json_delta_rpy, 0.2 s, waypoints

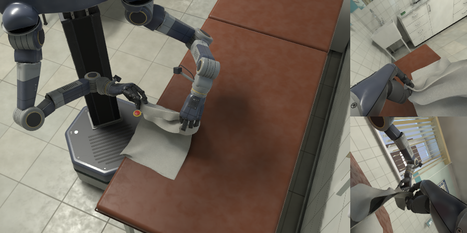R 315 119 851, 84 34 -41, 17 57 81, 0, tips 20 57 118, 21 74 125, 5 40 122, -13 53 121, -28 103 103. L 468 245 875, -9 -10 -99, -73 68 0, 2, tips 10 -38 122, 21 -48 125, 4 -64 124, -13 -48 122, -27 -49 109. Camera 1214 -85 2073, -53 21 -82, 36 93 0

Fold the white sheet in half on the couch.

{"right": {"position": {"x": -22.2, "y": 23.3, "z": 29.2}, "rotation": {"roll": 5.3, "pitch": 3.8, "yaw": 1.2}, "thumb": {"thumb_x": -3.9, "thumb_y": -1.6, "thumb_z": 0.6}, "index": {"index_x": -0.1, "index_y": -3.0, "index_z": -0.6}, "middle": {"middle_x": -0.5, "middle_y": 1.2, "middle_z": 0.7}, "ring": {"ring_x": 0.0, "ring_y": 0.1, "ring_z": 0.0}, "little": {"little_x": 0.1, "little_y": 0.1, "little_z": -0.2}}, "left": {"position": {"x": -25.3, "y": 24.7, "z": 33.2}, "rotation": {"roll": -0.1, "pitch": 0.4, "yaw": -0.2}, "grip": 0.00, "thumb": {"thumb_x": 8.4, "thumb_y": -25.8, "thumb_z": -11.6}, "index": {"index_x": -2.1, "index_y": 19.1, "index_z": -9.5}, "middle": {"middle_x": 0.3, "middle_y": 4.9, "middle_z": -1.9}, "ring": {"ring_x": 0.2, "ring_y": -0.1, "ring_z": -0.1}, "little": {"little_x": -0.8, "little_y": -0.7, "little_z": 0.0}}}
